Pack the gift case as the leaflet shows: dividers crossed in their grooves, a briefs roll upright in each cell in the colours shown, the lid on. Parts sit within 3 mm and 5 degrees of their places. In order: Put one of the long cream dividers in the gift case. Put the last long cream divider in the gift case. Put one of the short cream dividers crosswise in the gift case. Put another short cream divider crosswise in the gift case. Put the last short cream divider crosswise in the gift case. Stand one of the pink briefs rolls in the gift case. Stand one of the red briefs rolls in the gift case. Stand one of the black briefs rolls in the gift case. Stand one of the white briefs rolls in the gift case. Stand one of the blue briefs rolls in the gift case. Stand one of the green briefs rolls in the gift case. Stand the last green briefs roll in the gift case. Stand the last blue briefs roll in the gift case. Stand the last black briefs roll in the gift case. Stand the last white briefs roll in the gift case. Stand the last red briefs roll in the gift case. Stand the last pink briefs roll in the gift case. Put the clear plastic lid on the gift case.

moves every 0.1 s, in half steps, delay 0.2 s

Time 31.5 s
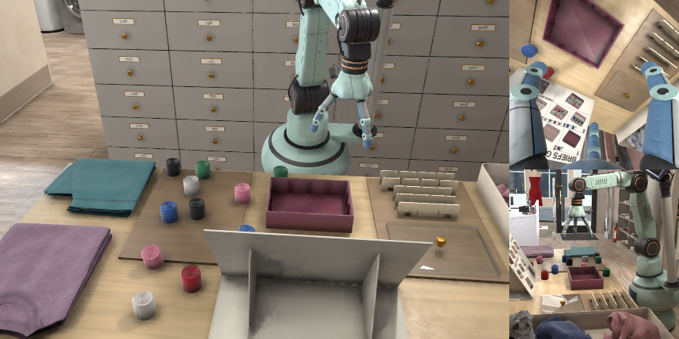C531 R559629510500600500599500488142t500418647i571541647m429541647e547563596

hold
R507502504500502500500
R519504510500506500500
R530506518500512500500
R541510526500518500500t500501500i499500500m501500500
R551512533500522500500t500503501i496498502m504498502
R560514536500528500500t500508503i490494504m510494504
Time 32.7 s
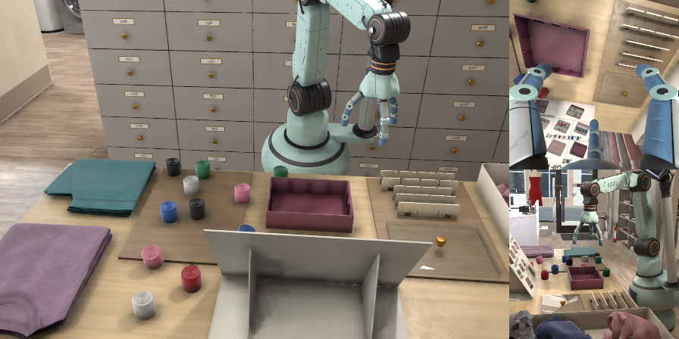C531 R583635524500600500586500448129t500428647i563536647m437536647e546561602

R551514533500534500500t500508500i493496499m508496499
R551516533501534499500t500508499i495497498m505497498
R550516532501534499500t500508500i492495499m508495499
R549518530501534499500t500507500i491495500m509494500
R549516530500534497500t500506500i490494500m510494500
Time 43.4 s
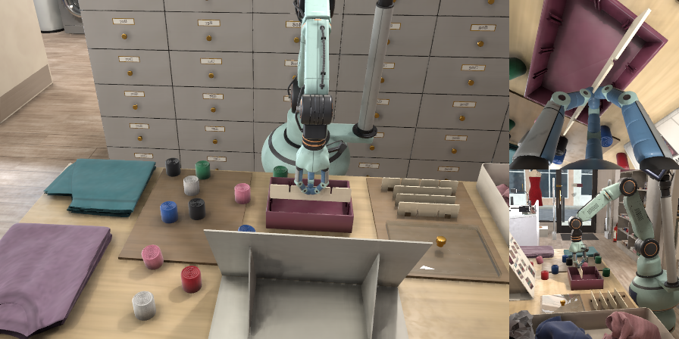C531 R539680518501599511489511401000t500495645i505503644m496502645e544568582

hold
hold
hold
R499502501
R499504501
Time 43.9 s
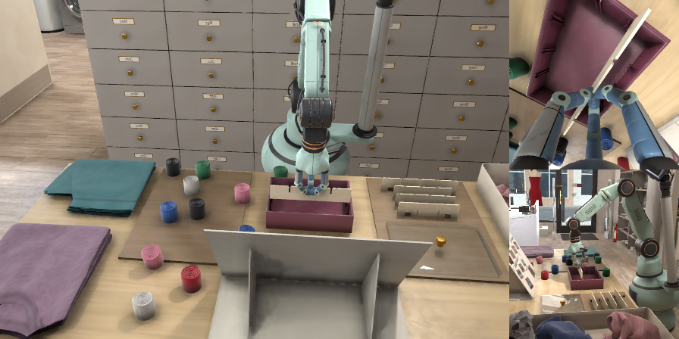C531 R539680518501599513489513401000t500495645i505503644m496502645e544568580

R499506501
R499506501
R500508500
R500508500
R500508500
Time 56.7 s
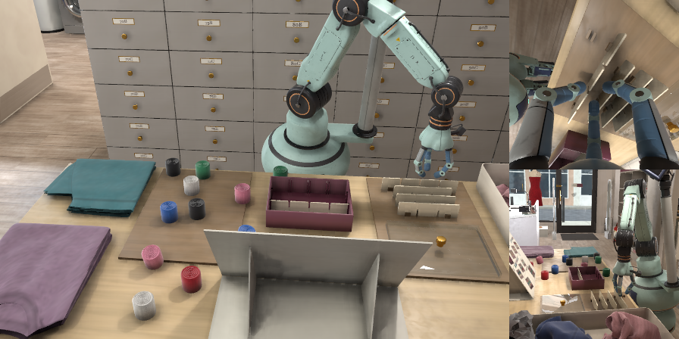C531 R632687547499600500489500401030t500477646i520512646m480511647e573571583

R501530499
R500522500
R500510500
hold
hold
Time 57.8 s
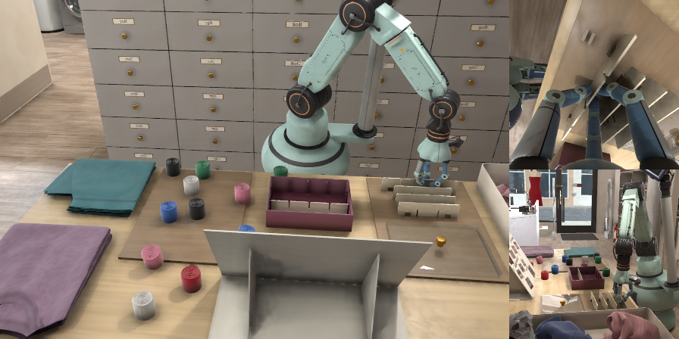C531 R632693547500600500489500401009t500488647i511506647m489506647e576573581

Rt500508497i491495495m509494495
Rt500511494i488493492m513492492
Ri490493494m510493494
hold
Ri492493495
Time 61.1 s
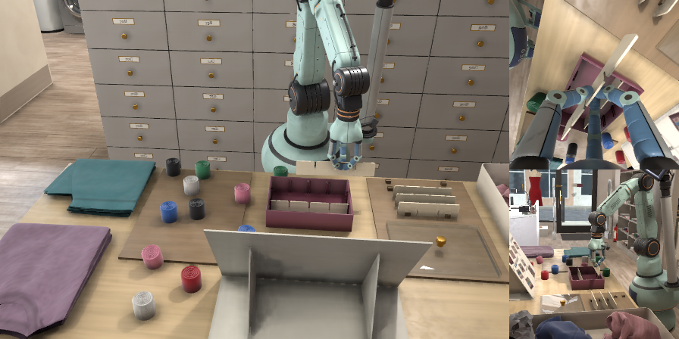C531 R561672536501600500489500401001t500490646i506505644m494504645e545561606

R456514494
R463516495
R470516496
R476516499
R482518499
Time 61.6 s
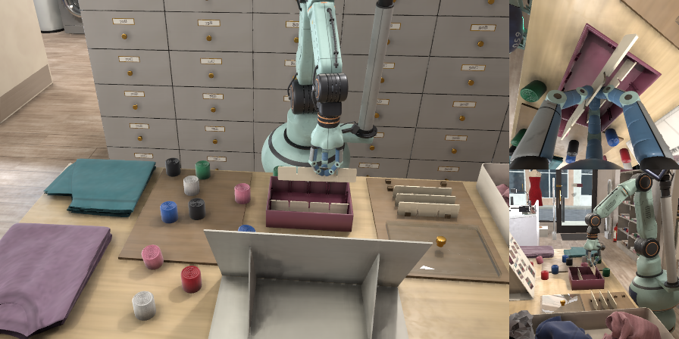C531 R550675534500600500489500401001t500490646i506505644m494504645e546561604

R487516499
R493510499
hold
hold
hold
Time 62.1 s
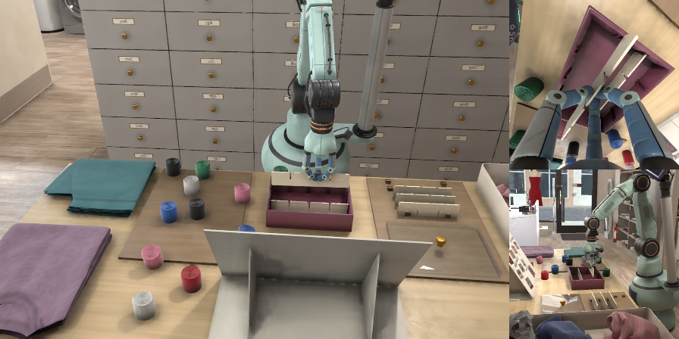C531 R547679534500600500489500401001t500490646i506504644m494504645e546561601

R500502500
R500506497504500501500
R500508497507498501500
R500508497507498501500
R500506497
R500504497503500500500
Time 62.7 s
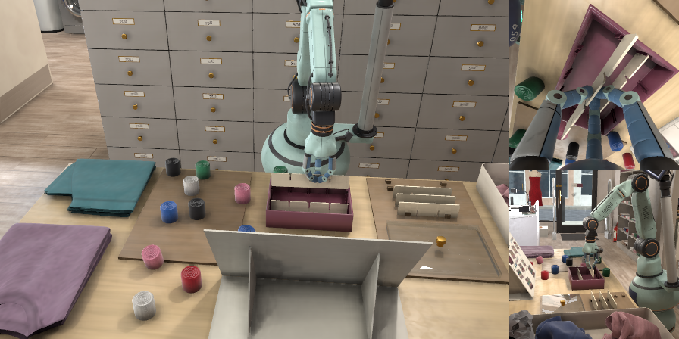C531 R546680533499600504490504401001t500490646i506504644m494504645e546562598

R500504500
R499506501
R500506500
R500506500
R500506500
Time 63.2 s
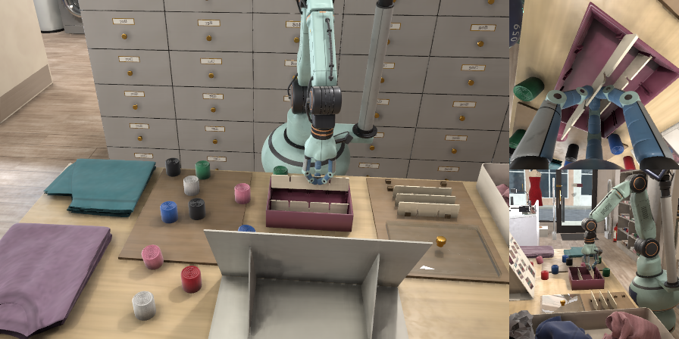C531 R546682533499600505490505401001t500490646i506504644m494504645e546563596

R500508500
R501508499
R501508499
R500508500
R500508500
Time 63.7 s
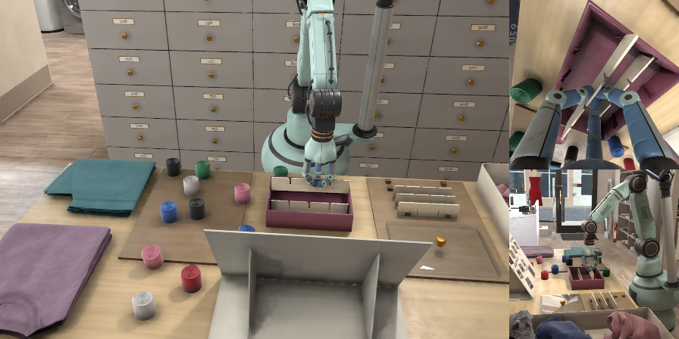C531 R547684533499600505490505401000t500490646i506504644m494504645e546563595

R500510500
R500510500
R503510500
R503510500
R501510499
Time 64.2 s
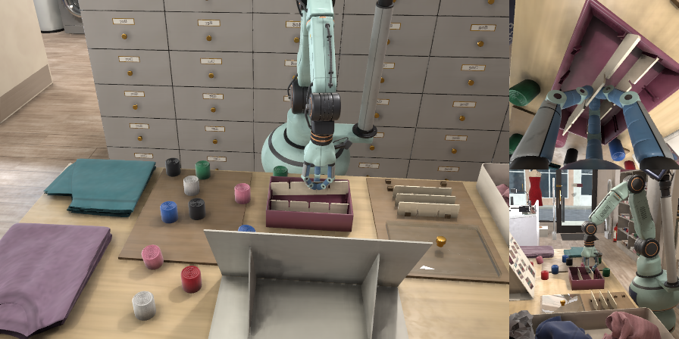C531 R546686533499600505490505401000t500490646i506504644m494504645e546564593

R501510499
R500510500
R500510500
R500510500
R501510501
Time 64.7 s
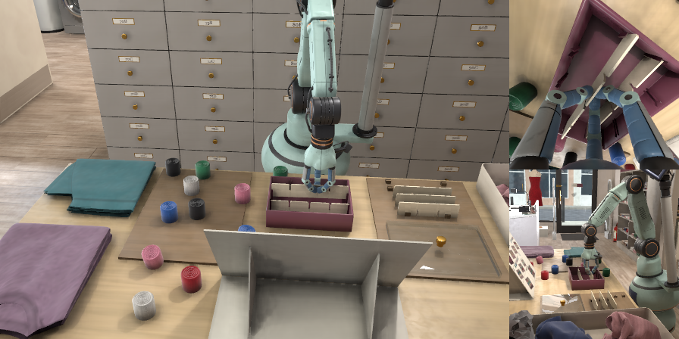C531 R547689533499600505490505401000t500490646i506504644m494504645e546564591

R499510501
R499510501
R500510500
R500510500
R500510500
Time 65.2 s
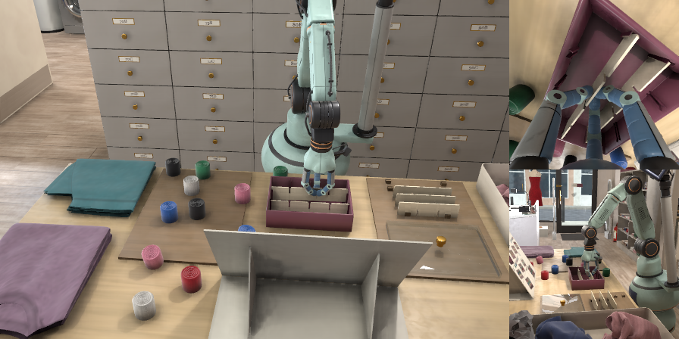C531 R546692533499600505490505401000t500490646i506504644m494504644e546565589

R500506500
R500504500
R500504500
R500504500
R500504500
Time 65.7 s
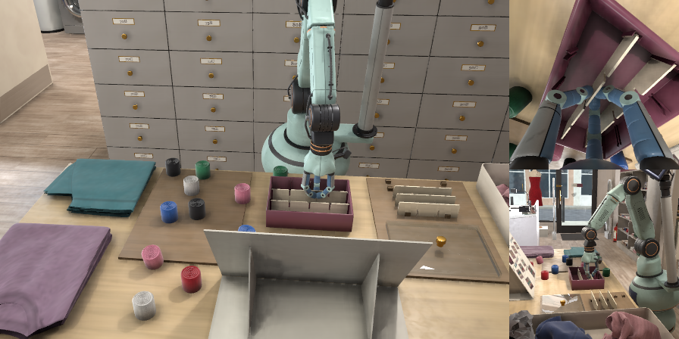C531 R546694533499600505490505401000t500490646i506504644m494504644e546565587

R500504500
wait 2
Rt500505498i495497497m505497497
Rt500500501i499500500m501500500
Rt500498500i502501500m498501500
Rt500496500i504502500m496502500
Rt500492499i507503500m493503500
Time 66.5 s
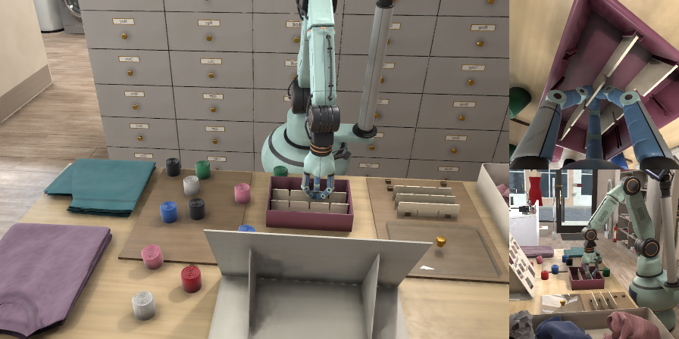C531 R546694533499600505490505401003t500489647i507505645m493505645e546566587

Rt500492500i508504501m491504501
Ri507503502m493503502
Rt500498501
Ri503501501m498501501
hold
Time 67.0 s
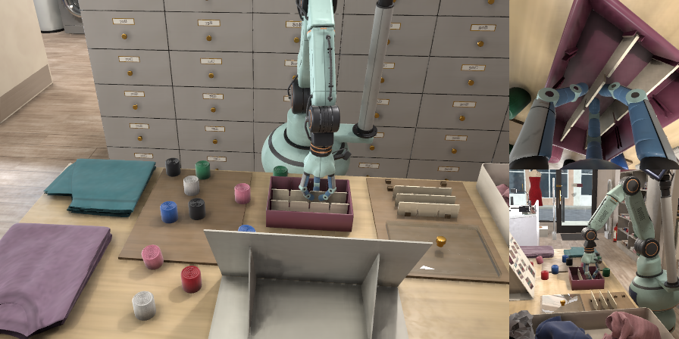C531 R546695533499600505490505401021t500480646i515509646m485509646e546566587

hold
R501490499
R501478499
R501466499
R501456499
R504446499
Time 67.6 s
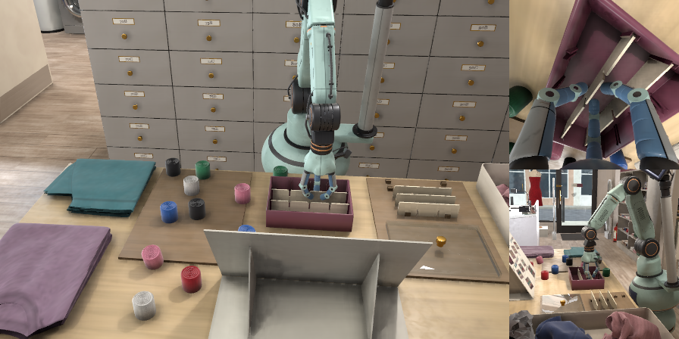C531 R547691533499600505490505401023t500480647i517510646m483510646e546564590

R511438497t500499500m499500500
R534440500
R561450503499500499500i501501500m498501500
R581466506t500499500m499501500
R592480509499500499500t500499500i502501500m499501500
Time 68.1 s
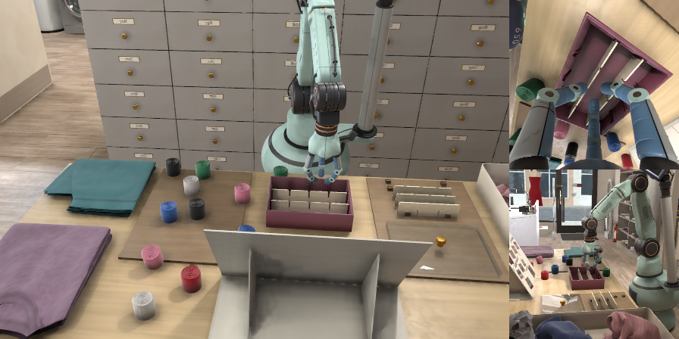C531 R554675533499600504490504401025t500479647i517510646m482510646e546562601

R596490507t500499500
R595494506499500499500t500498500m499501500
R596496507t500499500
R595498509
R595500509497502497500
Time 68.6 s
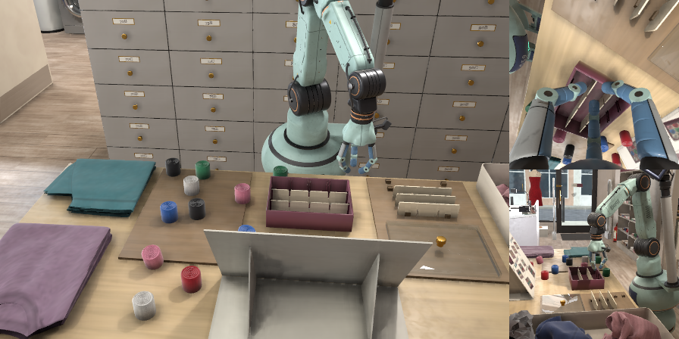C531 R580671535498600502490502401028t500478647i519511646m481511647e548562599

R596502507
R595504506
R595508503500500497500
R591508504
R583510503497500497500
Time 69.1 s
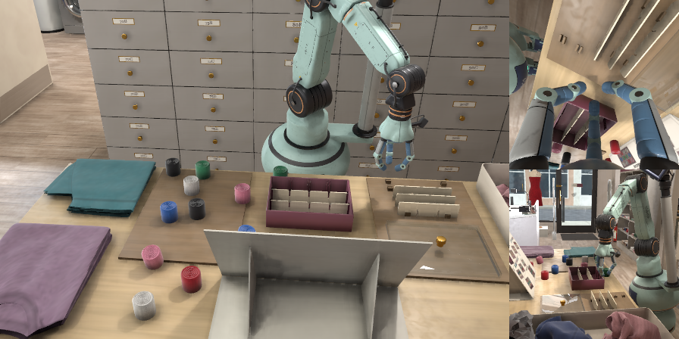C531 R606671537499600501489501401029t500478647i519511646m481511647e556564591

R571522502
R558536501
R540548499
R524554498
R511552497
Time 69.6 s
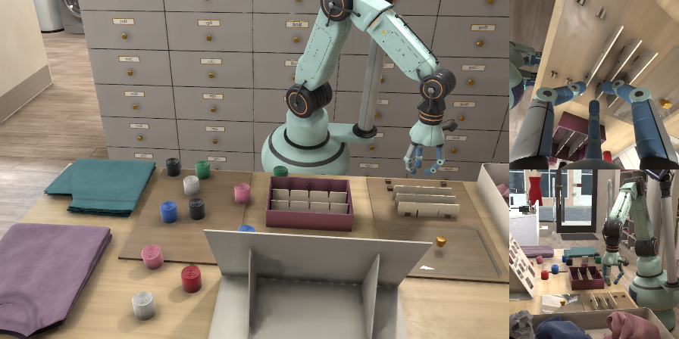C531 R624679537499600500489500401029t500478647i519511646m481511647e567569583

R507548498
R503540500
R501532501
R500524500
R499518501
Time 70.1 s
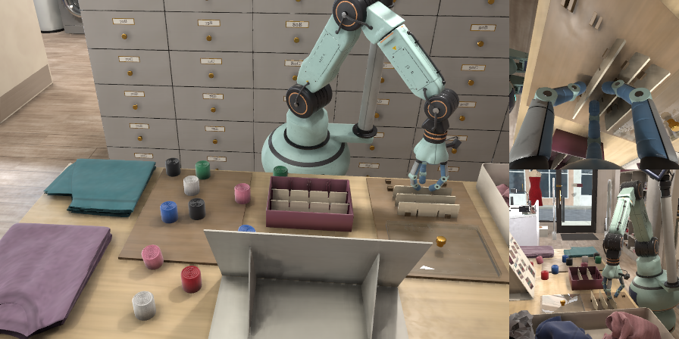C531 R626691537500600500489500401029t500478647i519511646m481511647e573573578

R499510501
hold
hold
Rt500506500i496497500m505497500
Rt500512500i490494500m510494500
hold
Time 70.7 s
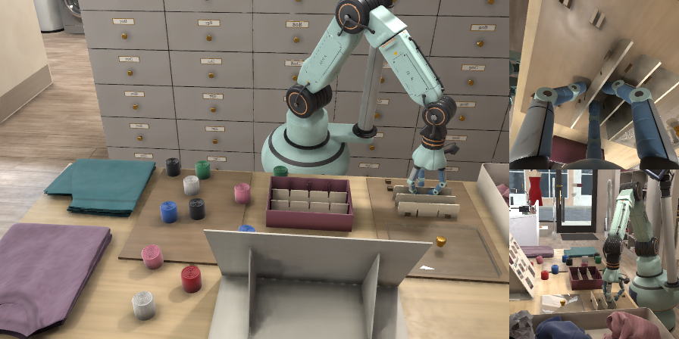C531 R625694537500600500489500401027t500479647i519511646m481511647e574574578

Rt500504498i495498498m505497498
Rt500503500i497498500m503498500
Rt500504498i496498498m504497498
Rt500509497i491495496m509494496
Rt500511494i487492492m513492492
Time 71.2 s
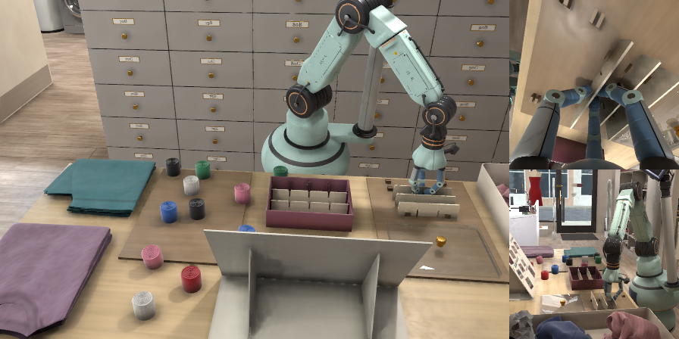C531 R625694537500600500489500401008t500488646i510506646m490506646e574574578

Ri490493494
Rt500510495i492493495m509493494
Ri493494495
hold
Rt500509496i494494496m508493495
Rm507493495
R501492499i495494496
R503482500t500508496i496494497m506494496
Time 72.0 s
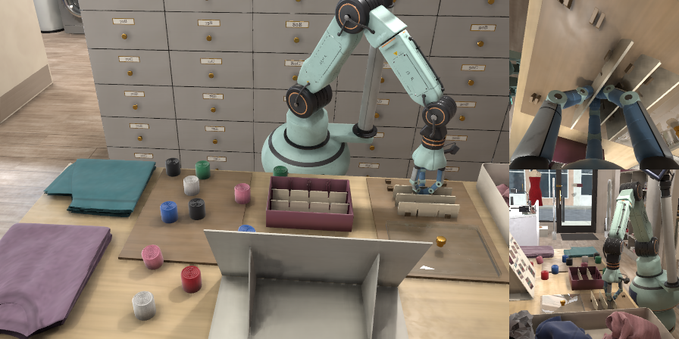C531 R625693537500600500489500401001t500490646i506505645m493505645e574574578

R501474501t500507496i497495497m505494496
R500466500i498495498m504495497
R499456499t500506497m503495497
R499450499t500507497
R489446500t500508496i497495497m504494496
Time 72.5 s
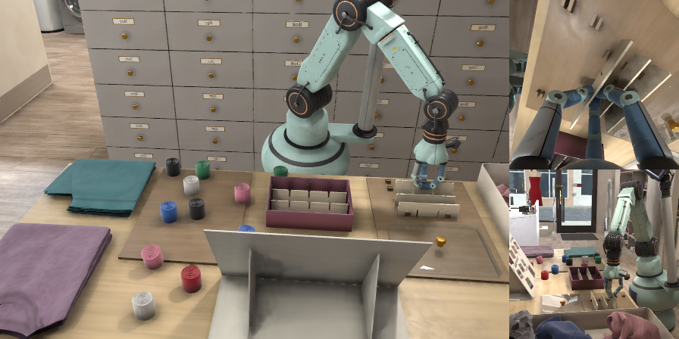C531 R626687537500600499489500401002t500490646i507505645m493505645e570571581

R473446499500502500500
R449458495501512501500m504494497
R428474494501522501500i494496496m507495496
R418484493503530500500t500509496i492495496m508495495
R418490493503534500500
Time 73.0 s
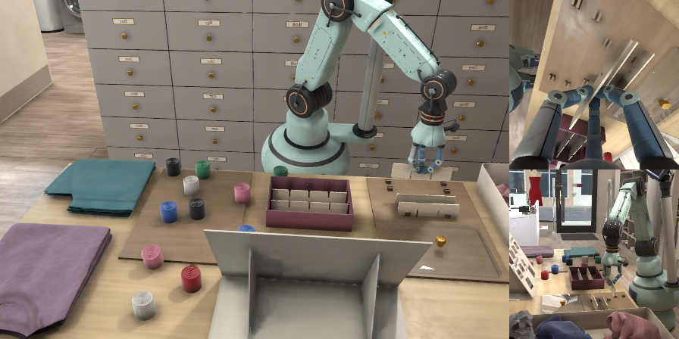C531 R617674536500600500483500401002t500490646i507505644m493505645e561566588

R425492494501536501500m508494495
R429494495500536500500t500508496i494495496
R435496495500534500500t500507496i495496496m506495496
R438496495501534501500t500506497i496496497m505496497
R439498494501534501500t500505498i497497498m504496498
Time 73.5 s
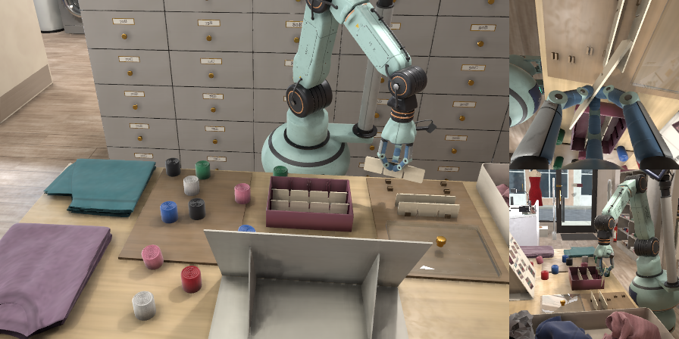C531 R596671535502600501452501412001t500491646i506505645m493505645e551563595

R439498494501536501500t500505497m504496497
R441498495501536501500i496496498m505496497
R441498495500534500500i497497498m504496497
R441500495500534500500i496496497
R439500497500534500500t500507497i495496497m506495496
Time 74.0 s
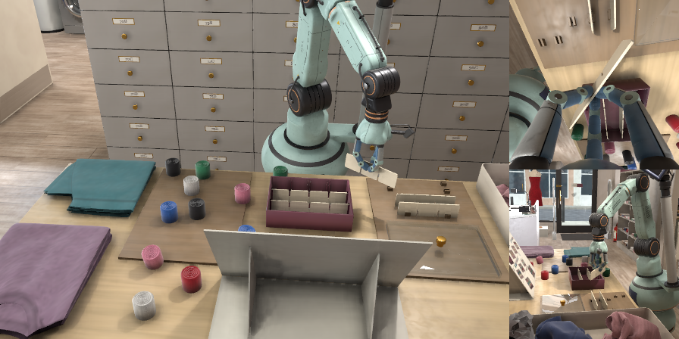C531 R580671533502600502426503433002t500490646i506505645m493505645e547562600

R438500495500534500500t500508496i494495496m507495495
R439500494501534501500i493495496m508495495
R439500494501536501500
R439502494500534500500i494495496m507495496
R436502497500532500500
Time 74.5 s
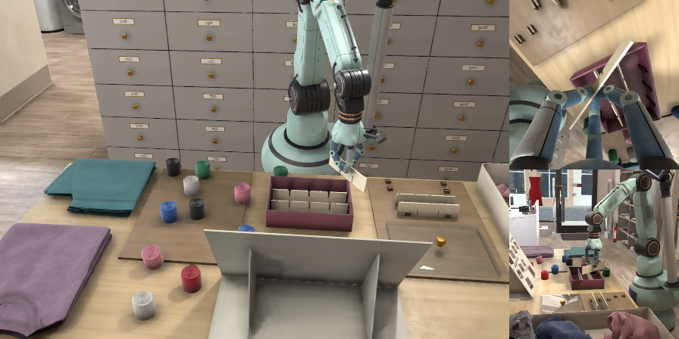C531 R563671532504600501408504460001t500490646i506505645m494505645e546561603

R436504497500532500500
R439506497500528500500
R443506495500526500500
R446508498500524503500
R448508499500522503500
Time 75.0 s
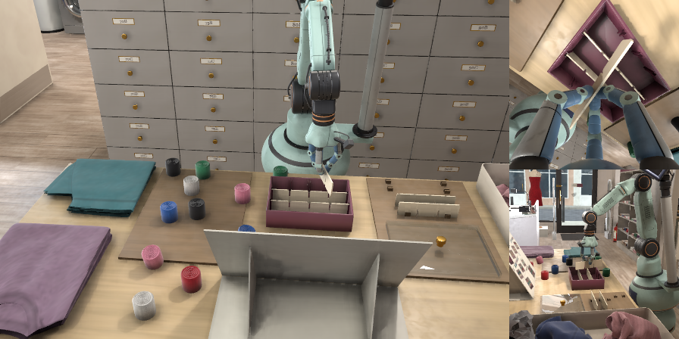C531 R544672531506600500401506492001t500490646i506505645m494505645e546561603

R452508498500520500500
R455510495500518500500
R459514496500514500500
R463516498500508500500
R470516499
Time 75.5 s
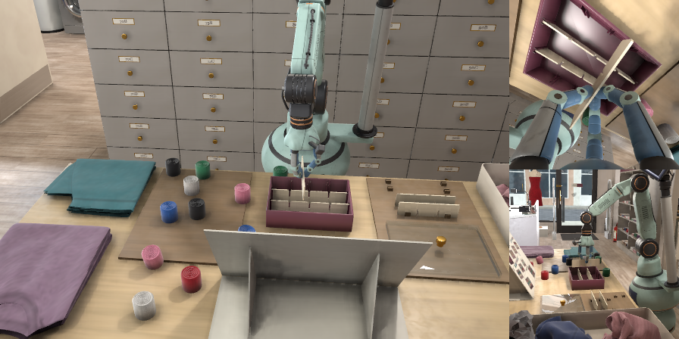C531 R532674530506600499401506509001t500490646i506505645m494505645e545562599

R479516499
R486514500
R492514500
R497508500499502501500
hold
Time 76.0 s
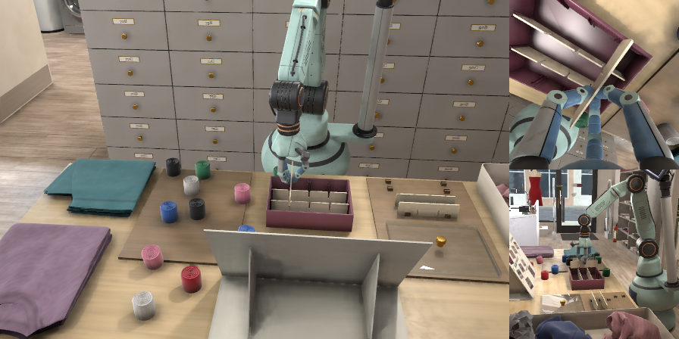C531 R526679530506600499401506511001t500490646i506505645m494505645e544563595

hold
hold
R500502500
R500504500500498500500
R500506500499498499500
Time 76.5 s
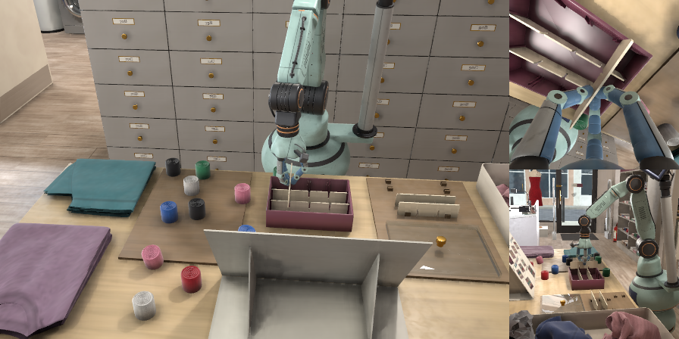C531 R526679530505600499401505512001t500490646i506505645m494505645e544563595

R500506500499498496500
R500504500499498496500
R499504499
R500504500499500499500
R500504500
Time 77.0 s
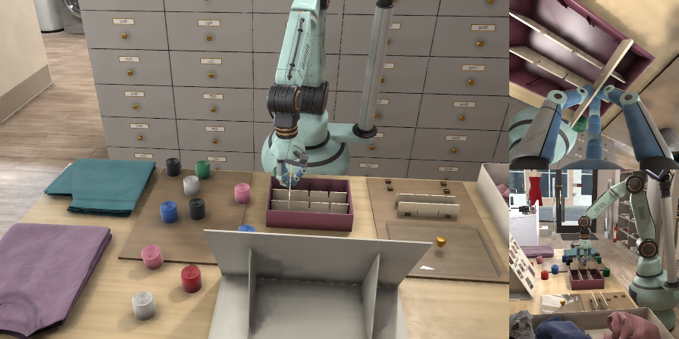C531 R526681530508600498401508510001t500490646i506505645m494505645e543563594

R500506500
R500508500
R500506500
R500506500
R500508500
